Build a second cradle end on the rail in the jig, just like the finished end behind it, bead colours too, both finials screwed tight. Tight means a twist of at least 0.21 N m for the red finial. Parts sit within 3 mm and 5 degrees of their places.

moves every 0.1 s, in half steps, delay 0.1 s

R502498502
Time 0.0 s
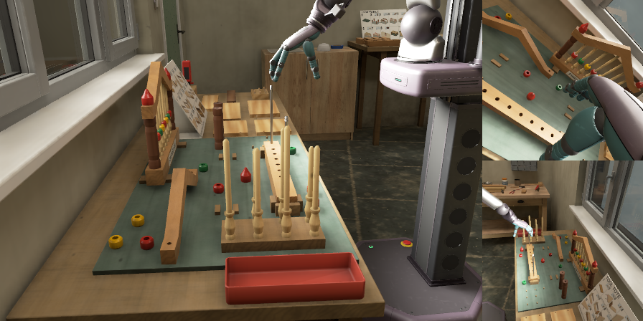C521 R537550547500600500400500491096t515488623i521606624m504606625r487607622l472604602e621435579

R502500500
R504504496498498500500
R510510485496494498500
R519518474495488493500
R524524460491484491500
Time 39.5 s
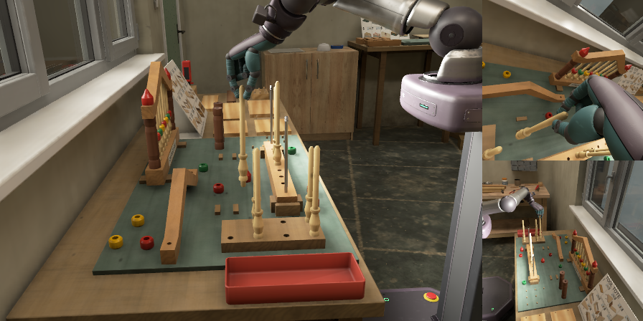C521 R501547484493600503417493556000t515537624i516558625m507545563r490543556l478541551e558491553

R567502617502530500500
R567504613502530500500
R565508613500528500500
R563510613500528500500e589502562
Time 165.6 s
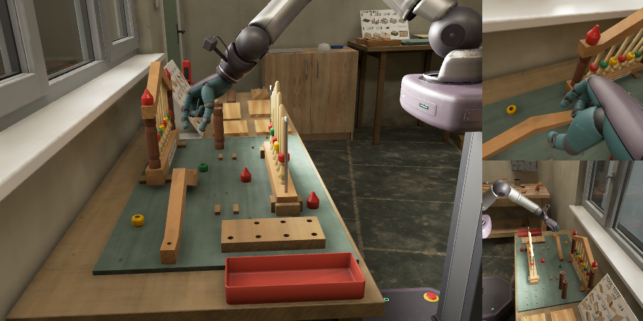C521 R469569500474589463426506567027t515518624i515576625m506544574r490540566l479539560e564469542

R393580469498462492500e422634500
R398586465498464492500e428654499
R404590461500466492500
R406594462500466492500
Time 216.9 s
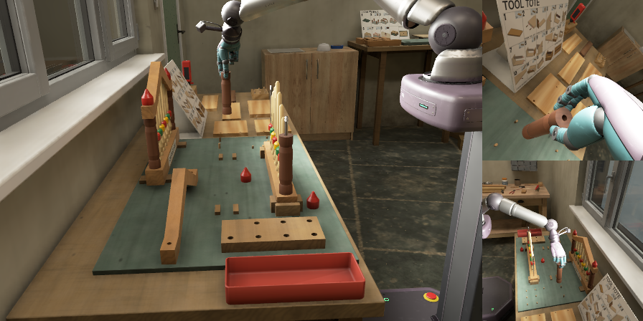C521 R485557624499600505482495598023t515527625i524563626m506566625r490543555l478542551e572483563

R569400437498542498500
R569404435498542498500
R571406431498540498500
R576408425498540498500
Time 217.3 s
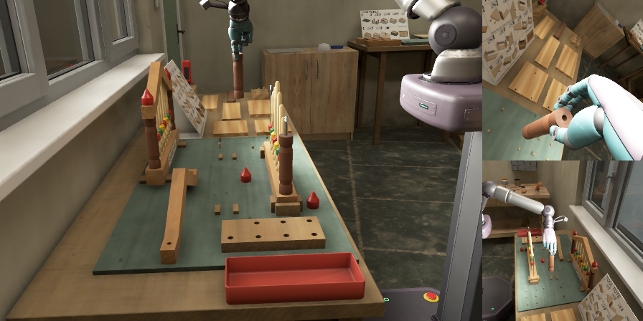C521 R497540614500600505507495600023t515527625i524563626m506566625r490543555l478542551e578467555

R582414422498540498500
R584424418498542498500
R584438416498542498500
R580454418498540498500
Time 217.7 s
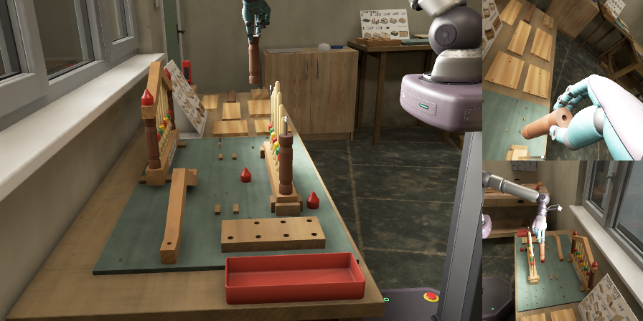C521 R511526601501600504531496595023t515527625i524563626m506566625r490543555l478542551e585455546

R565480435498532498500
R548502458498522498500
R527512479
hold
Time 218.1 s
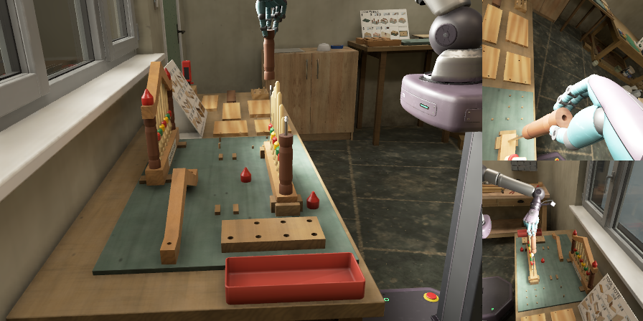C521 R520522591502600504547496588023t515527625i524563626m506566625r490543555l478542551e591448540

hold
hold
hold
Rt500518495
hold
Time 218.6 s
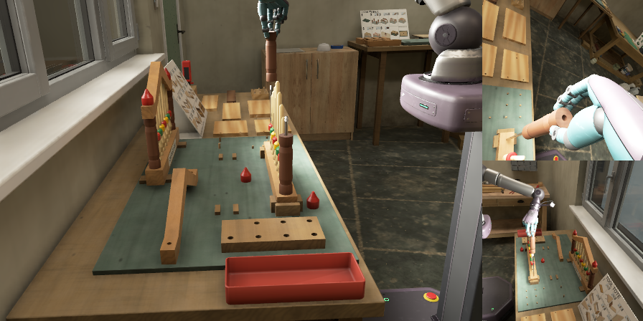C521 R522524590503600503548496587023t515527625i524563626m506566625r490543555l478542551e591448539

hold
R502500500
hold
hold
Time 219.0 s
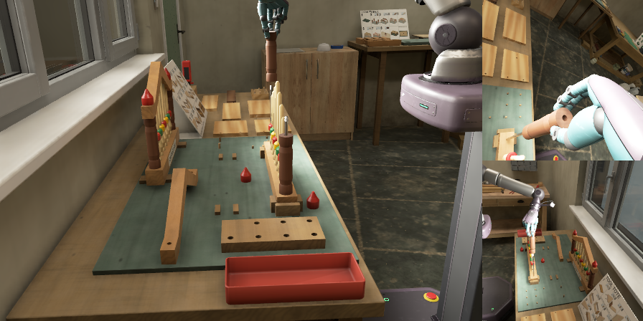C521 R522524590503600503548496588023t514527625i524563626m506566625r490543555l478542551e591448540

hold
R502502502t503518495
R502506504
R502512504
R502516502
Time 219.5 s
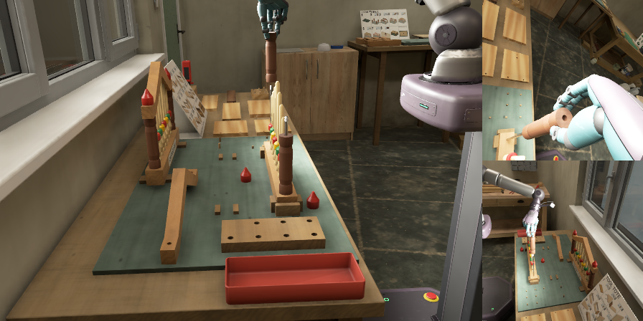C521 R522524590503600503548496588023t514527625i524563626m506566625r490543555l478542551e591448540

R502518500
R502520500
R502520498
R502518498
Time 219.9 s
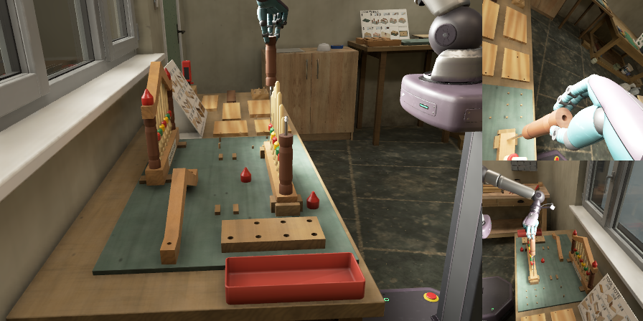C521 R522528591503600503548496587023t515527625i524563626m506566625r490543555l478542551e590449541

R502512498
hold
hold
hold
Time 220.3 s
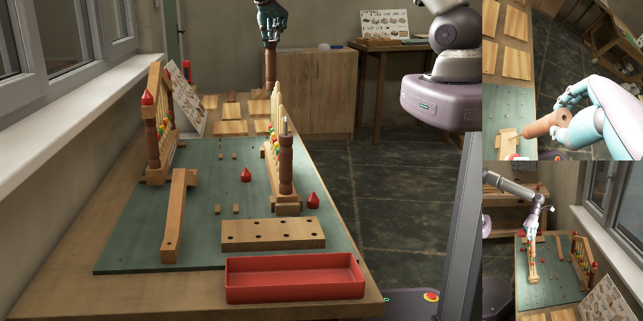C521 R521530591503600503548496588023t515527625i524563626m506566625r490543555l478542551e589450541

R502526498
R502556500
R502584498
R502598498i499493498m501490496
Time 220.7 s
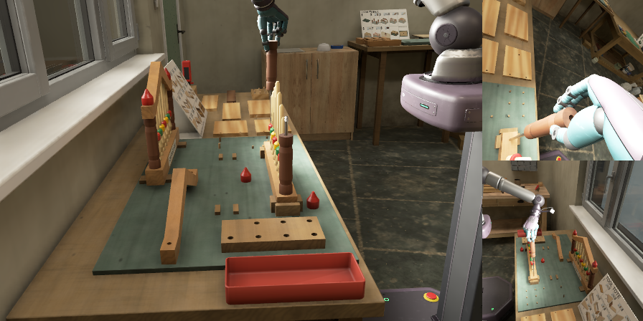C521 R521535591503600503548496588021t515528624i523560625m506567626r490543555l478542551e589450542

R502592498
R504588498
R504586498
R504586500
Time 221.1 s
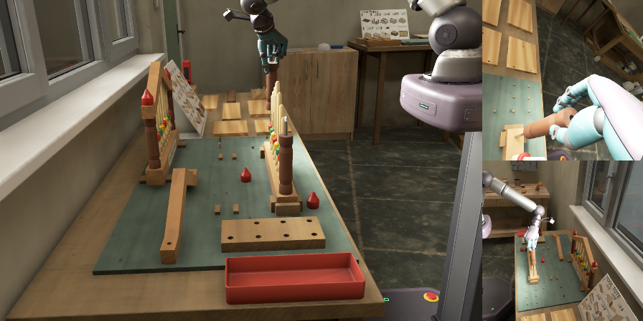C521 R521552591503600503548496588021t516528625i524560625m507567625r490543555l478542551e584455546

R504588498
R504584498
R504576496
R504566496
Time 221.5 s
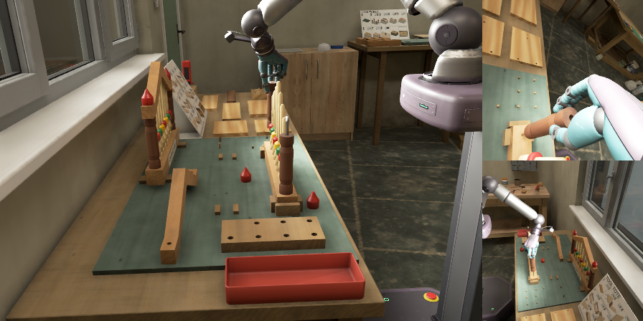C521 R522565591503600503548496588021t516527625i524560625m507567625r490543555l478542551e579462550

R504552496
R502538496
R502522496t499518495i498494498
hold
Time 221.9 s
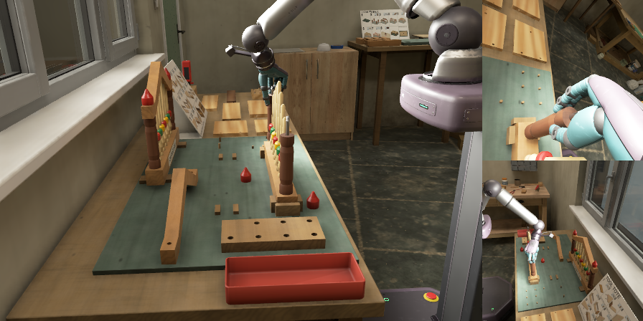C521 R522576591503600503548496588021t516528624i524560625m507567625r490543555l478542551e575467552

hold
hold
Rt500513497i499495499m499491497
Rt500504499i500498499m500497499
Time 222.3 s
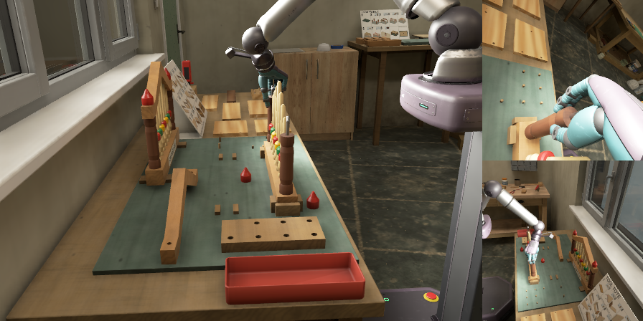C521 R521577591503600503548496588021t515528624i523560625m507567625r490543555l478542551e574467552

Rt500499500i500501500m500501500
Rt500497500i500503500m500503500
Rt500495500i499505500m500505500
Rt499488499i500517499m500512499r500498504l500498504
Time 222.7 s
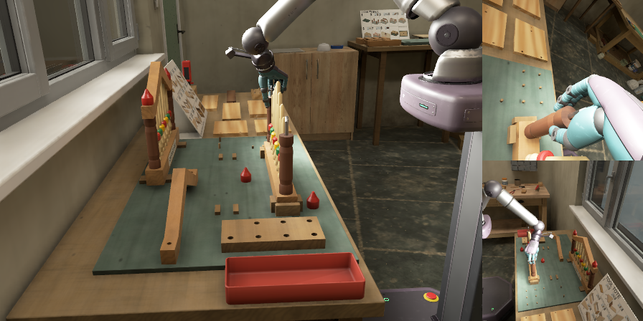C521 R522577590503600503548496588027t516525625i524564626m507570626r490543555l478542551e574467552

Ri500518499m500507500l500499503
Rt499494500i500510500r500498507l501498506
Rt500499500i500501500r500500504l500500503
Rr500500502l500500503
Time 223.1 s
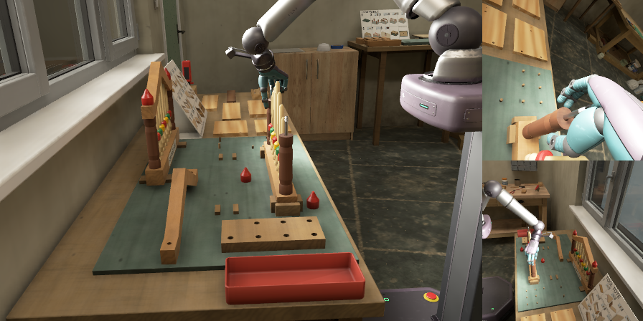C521 R522577590503600503548496588049t515515624i524580625m507578625r490541560l478540554e574467552

Rt500501500r500500502l500500502
Ri500499500m499500500
R502496500
R502478500r500500502l501500501
R502456500
R502428500
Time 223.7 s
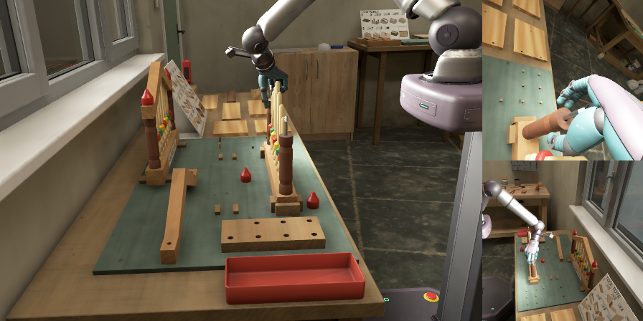C521 R522576590503600503548496588047t515516624i523577625m506578626r490541564l478540558e575467552

R500412498500496500500r500499501l500499501
R487404475500476502500
R474410447500452502500
R452436408500432502500
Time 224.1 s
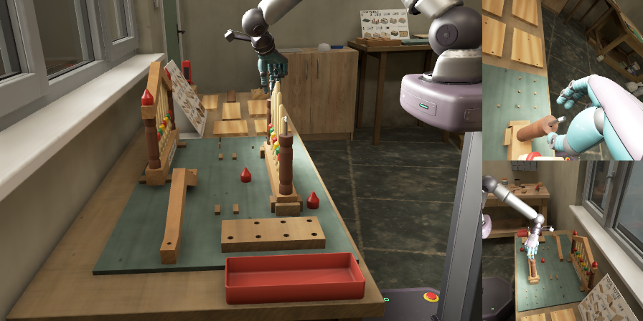C521 R521563590503600503545496589047t515516624i523577625m506578626r491540566l479539560e580460549

R437466383500422500500
R428494367498420500500
R430510363498422500500t500499500i500501500
R432522369498426500500
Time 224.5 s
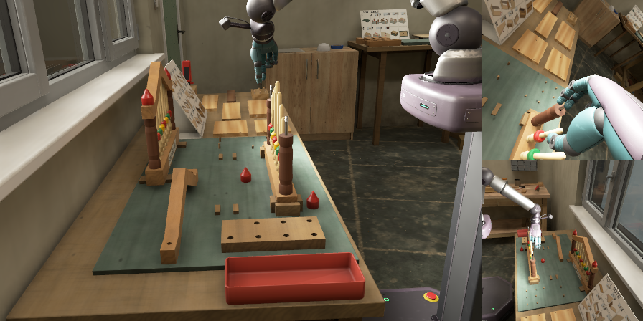C521 R511555572501600504503496600047t515516624i523577625m506578626r491540566l479539560e584452541

R430530375498430500500m500501500
R426538376498432502500i500501500
R424544374498432502500t500499500i500501500
R420548372498432502500m500501500
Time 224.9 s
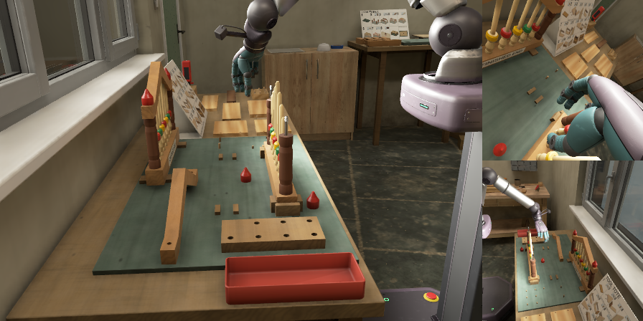C521 R498560550500600503461497592048t515515624i523578625m506578626r491540566l479539560e580453538

R418554374498432500500t500498500i500501500m500501500
R418556376498434500500t500499500
R420556376498434500500t500499500i500501500m500501500
R422552374498432502500
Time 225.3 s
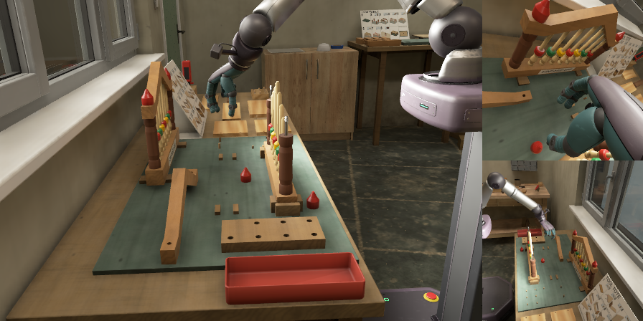C521 R484569527500600502427499569050t515514624i523579625m506579626r491540566l479539560e569461537

R422550372498430502500
R422546374498430500500
R425542382498432500500
R437532401498440500500
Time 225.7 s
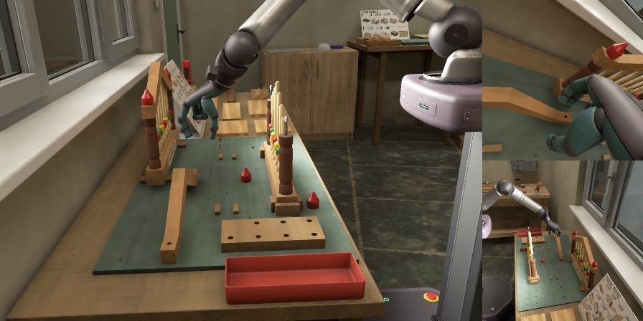C521 R470578505500600501406500533051t515514624i523580625m506580626r491540566l479539560e558472534

R452522424498452502500
R472510455500470502500
hold
hold
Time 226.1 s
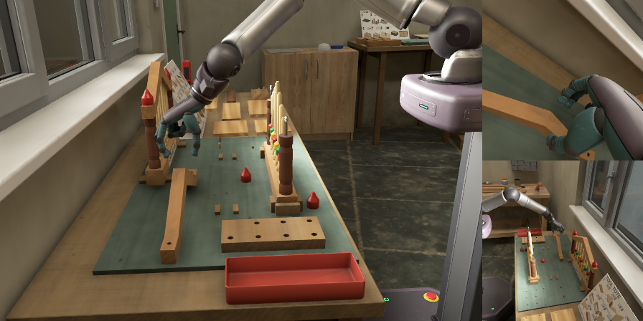C521 R461583490500600500400500503051t515514624i523580625m506580626r491540566l479539560e550482533

R500498502
hold
hold
hold
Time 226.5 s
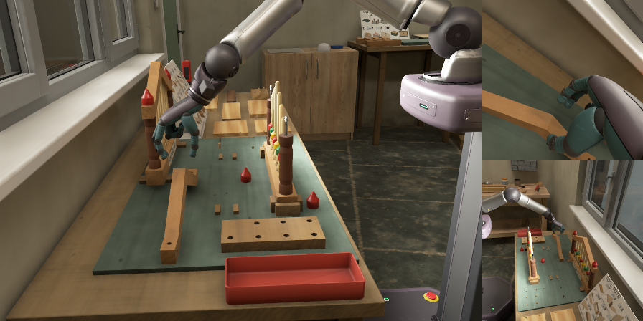C521 R460583490500600500400500501051t515514624i523580625m506580626r491540566l479539560e550482533

hold
hold
R502498502
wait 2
Rt500499501i500502501
Rt500493501i500508501m500504500r500499505l500500501
Rt500485501i499515501m499513501r499501524l501498514
Rt500479499i498521499m499521500r496527550l499510538
Rt500481497i498515498m498521499r495561548l494542546
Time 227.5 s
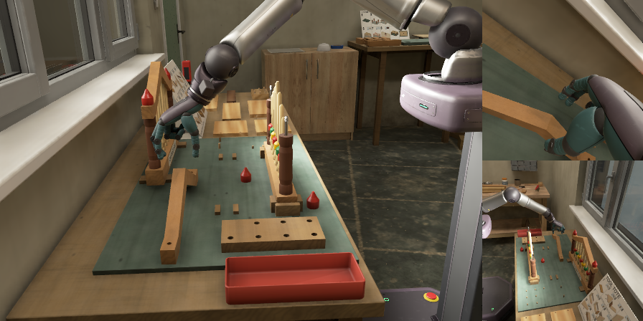C521 R460583490500600500400500501073t515503626i523592627m506589626r490538582l480536569e550482533

Rt500489498i498510498r498559529l492564527
Ri499503499r501541505
Rm500502500r502516498l499523495
Rr500507498l501507497
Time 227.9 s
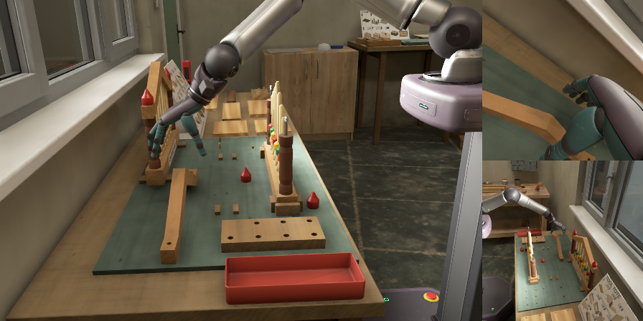C521 R460583490500600500400500501096t515488623i521605625m504605625r487600623l472595607e550482533

R502504500t500509501i500489501m500488500r500491499l500497502
R502514498m500488500
R502524496t500515501i500487500m500488500r500488500l500492504
R500528496t500513500i500489500m500488500r500487500l500491503
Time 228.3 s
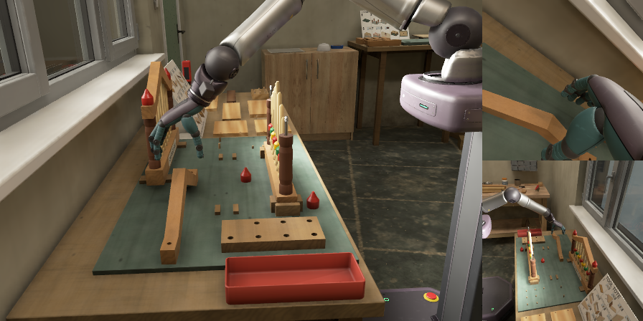C521 R460584490500600500400500501086t515495624i521596626m504597625r488597621l472597606e550483533

R500532496t500512500i500488500m500488500r500487500l501490502
R500542496t500502500i500499500m500497500r500494500l500494501
R500550498498500500500t500509500i500495500m500499500r500495500l500495500
R500550500t500504500i500496500m500496500
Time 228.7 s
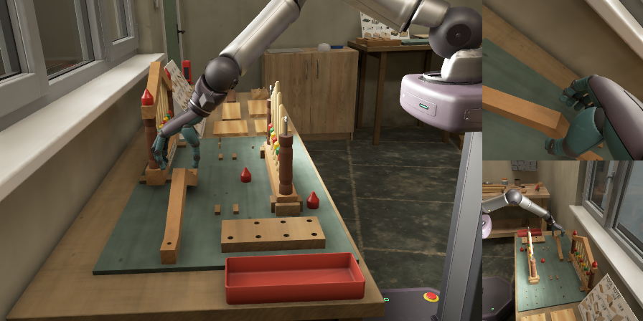C521 R460591489500600500400500501063t515508624i521585625m504586625r488584621l472586609e548486531

R500538502i500495500m500495500e488532501
Rt500501500i500499500m500499500
R502506500t501512499i500494500m500498500
Rt500499500i500499500m500499500
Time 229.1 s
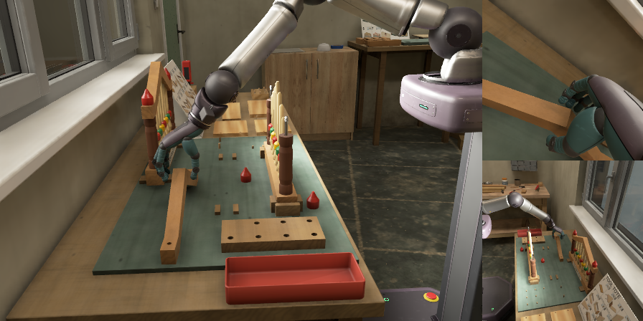C521 R460597489500600499400500501054t515513624i521581625m504582625r488581621l472583609e546491531

Rt500507499i500495499m500496499r500494500l500493500
Rt500503500i500495500m500495500r500495500l500495500
Rt500504500m500495500r500495500l500494500
Rt500503500i500496500m500496500r500495500l500494500
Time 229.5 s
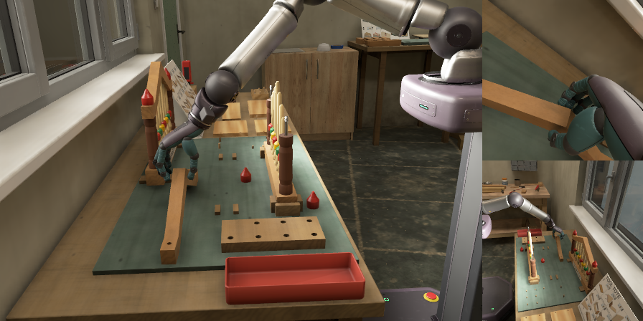C521 R460597489500600499400500501041t515520624i521574625m504578625r488576621l472578609e546491531

Rt500503500i500495500m500495500r500495500
Ri500495500m500495500r500495500l500495500
Rt500503500i500496500m500495500r500495500l500495500
Rt500503500i500495500m500495500r500495500l500495500
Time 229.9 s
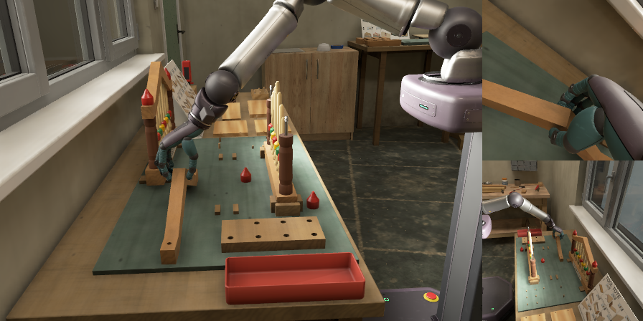C521 R460597489500600499400500501032t515523624i521569625m504572625r488570621l472571609e546491531

Rt500503500i500495500m500495500r500495500l500495500
Rt500498500i501500500m500495500r500495500l500495500
Ri500501500m500495500r500501500l500495500
Rm500495500l501495500
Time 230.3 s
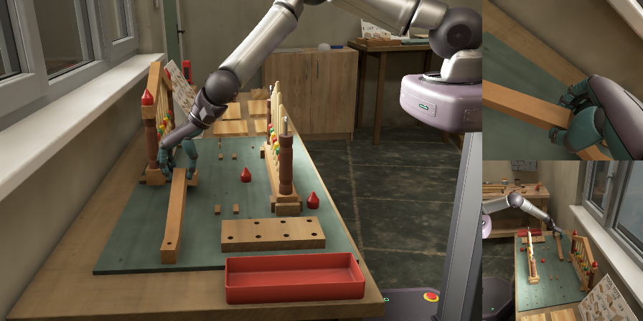C521 R459597489500600499400500501029t515522624i521566626m504566625r488565622l472565609e546491531

R504498498t500507499i500496499m500499500r500499500l501498500
Rt501519496i500490498m500498499r500498499
R504492498t502529491i499485495m500495497r500497499l500501500
R502480500t503529490i499485495m500491496r500496499
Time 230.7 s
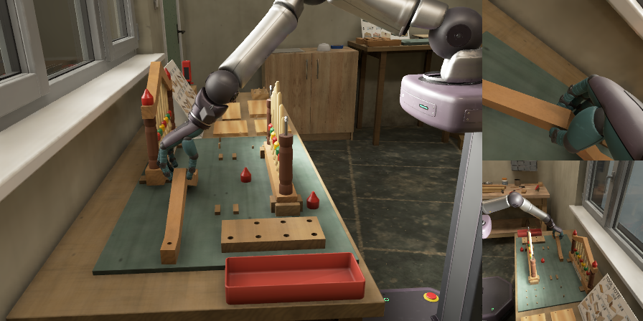C521 R460597489500600500400500501026t515525624i521565625m504566626r488566621l473562609e546491531

R502462502t503529490i499483494m500489496r500496499l500499500
R500444504t502528491
R502444504i500482494
hold
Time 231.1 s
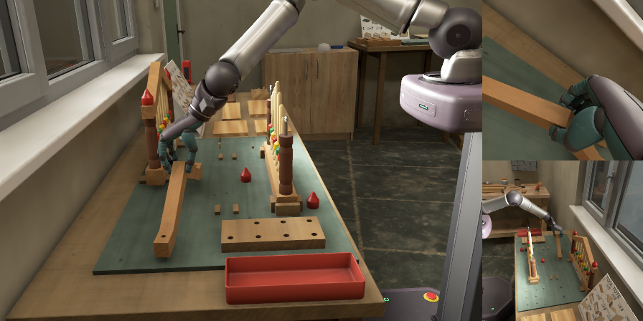C521 R460591489500600500400500501024t516526624i521565625m504565625r487565621l473561609e547488532

R502482500
hold
hold
hold
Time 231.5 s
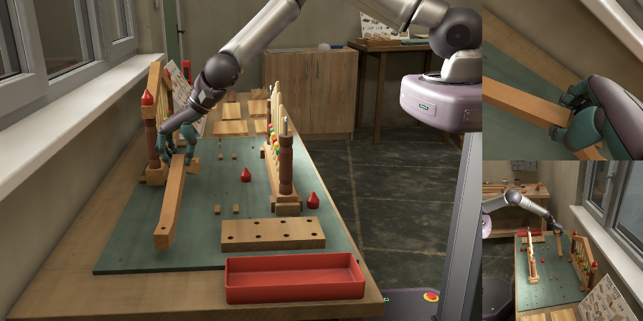C521 R460588489500600499400500501024t516526624i522565625m504565625r487565621l473561609e548486532

R515472515500498500500
R531446529
R550418544500498500500
R564406549500498500500
R572402555
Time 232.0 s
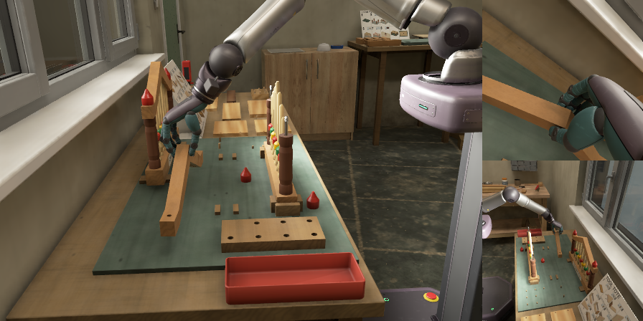C521 R463581493500600499400500500024t516526624i522565625m504565625r487565621l473561609e553479536

R577404558500496498500
R579406560
R579410560t500529490
R579412562500498498500
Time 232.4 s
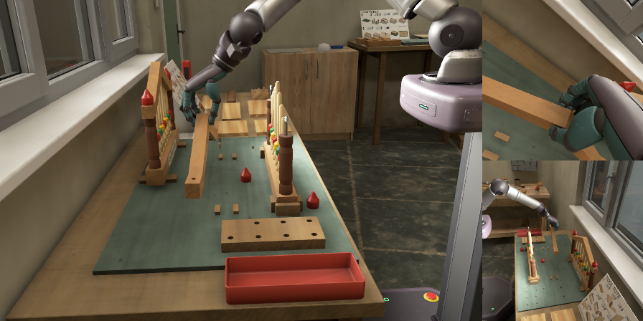C521 R476565502500600500400500499024t516526624i522565625m504565625r487565621l473561609e569465543

R581416564
R585420566500496498500
R587426566
R591434566
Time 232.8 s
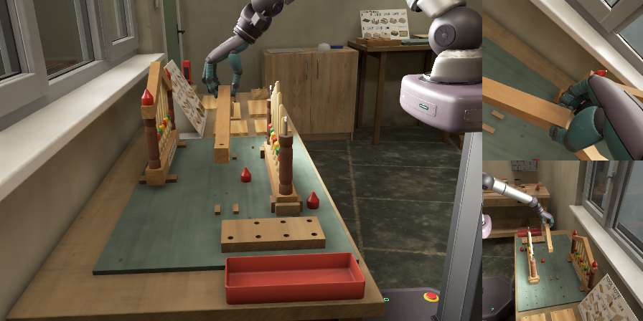C521 R490550513500600500400500498024t515526624i522565625m504565625r487565621l473561609e588456550

R595442564500496500500
R599446571
R599448575498496498500
R597452577498496498500e629542562
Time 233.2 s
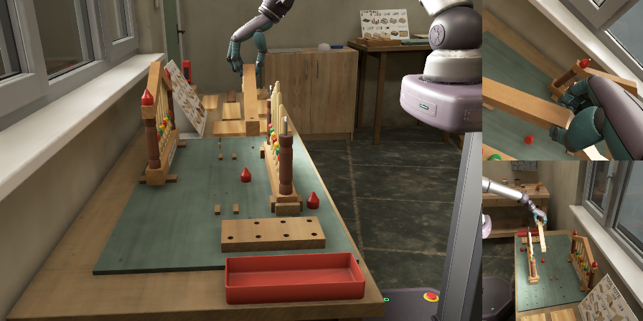C521 R506540525500600500400500496024t515526624i522565625m504565626r487565621l473561609e610452555

R591460570e619570578
R569478555e589580576
R546496538500498498500e555572561
R521504519e524548537
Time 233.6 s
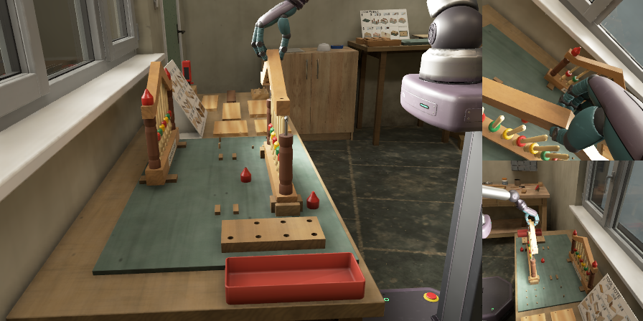C521 R521533537501600500400501494024t515526624i522565625m504565626r487565621l473561609e631461566

Re507524518
R502498500
hold
hold
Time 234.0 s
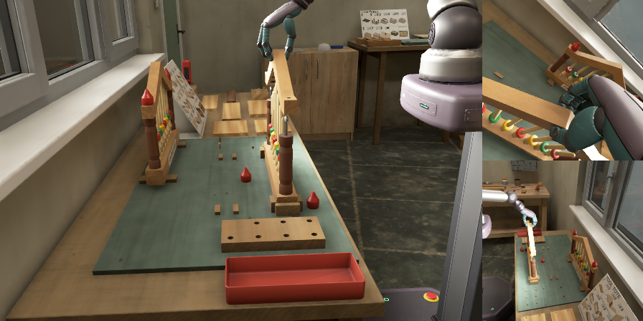C521 R524534539502600500400502493024t515526624i522565625m504565626r487565621l473561609e633467571

hold
hold
hold
R500498498
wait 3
R500494500500502502500
R498492502502504502500e500504504
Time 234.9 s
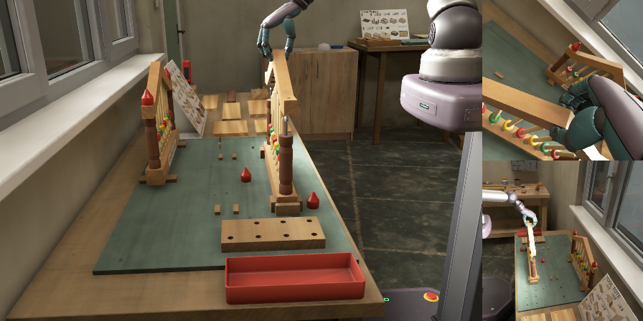C521 R523534539502600500400502493024t515526624i522565625m504565626r487565621l473561609e633467571

R498494502m501489495e500512510
R500500502e497518514
R502502500e500514510
hold
